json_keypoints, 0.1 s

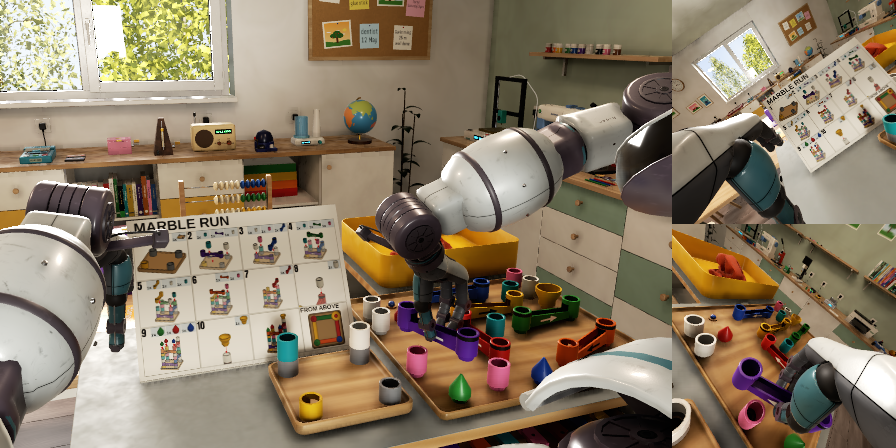R 685 -76 103, 0 0 -100, 20 -98 0, 19, tips 22 39 153, 33 79 154, 9 79 154. L 807 446 205, 20 -6 -98, -94 26 -21, 119, tips 22 14 152, 30 -130 154, 6 -130 154. Camera -97 578 604, 83 -47 -29, -49 -87 1
{"right": {"points": [684.0, -75.3, 223.4, 680.6, -56.7, 103.3, 688.5, -94.9, 103.5], "thumb": [21.6, 39.1, 152.7], "index": [33.3, 78.6, 154.4], "middle": [9.2, 78.6, 154.1]}, "left": {"points": [783.3, 452.5, 322.4, 741.6, 463.4, 190.6, 872.8, 427.6, 219.4], "thumb": [21.5, 13.6, 151.9], "index": [29.9, -129.6, 153.6], "middle": [5.8, -130.1, 154.5]}}

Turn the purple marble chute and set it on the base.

{"right": {"points": [666.0, -37.6, 231.4, 660.7, -27.7, 111.4, 672.0, -48.9, 111.5], "thumb": [23.6, 61.7, 145.2], "index": [31.9, 66.1, 150.4], "middle": [8.1, 67.6, 149.6]}, "left": {"points": [783.4, 451.9, 322.5, 741.8, 463.0, 190.7, 872.9, 427.1, 219.5]}}
